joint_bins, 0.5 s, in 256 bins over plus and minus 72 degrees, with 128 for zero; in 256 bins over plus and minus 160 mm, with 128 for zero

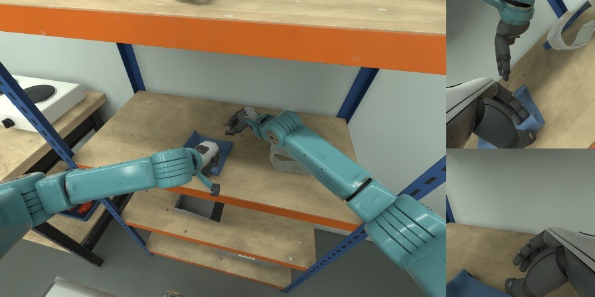R joints 60 4 -62 66 34 -39 71, 608 115 1013, 5 69 -72, 100 0 7, 22, tips 16 28 124, 21 66 125, 4 65 125. L joints 44 42 -64 123 10 -77 65, 471 140 969, 21 -2 -98, -97 11 -21, 19, tips 15 -29 124, 21 -63 126, 4 -63 126. Torso joints 387. Camera 121 19 1444, 67 16 -73, 24 -97 0

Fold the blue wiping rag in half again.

128 128 128 128 128 128 128 60 128 128 128 128 128 128 128 128 128 123 130 127 131 117 131 132 0 129 118 125 128 137 126 128 133 126 128
